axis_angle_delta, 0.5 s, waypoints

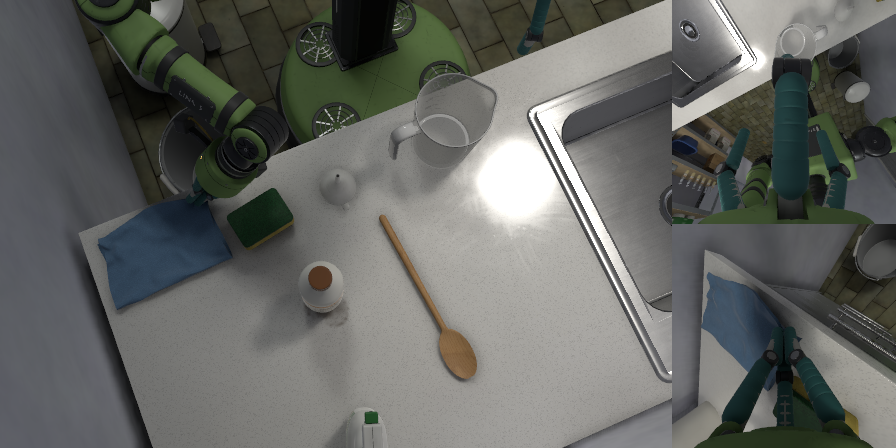R 353 -525 932, -4 -57 -82, -84 47 -28, 3. L 409 -61 1323, 0 0 -100, 0 -100 0, 102. Camera 711 -426 2055, -20 8 -98, 39 92 0

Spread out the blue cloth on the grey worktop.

right position: 0.0 0.1 0.1; gripper: 1.9
left position: 0.0 0.0 0.1
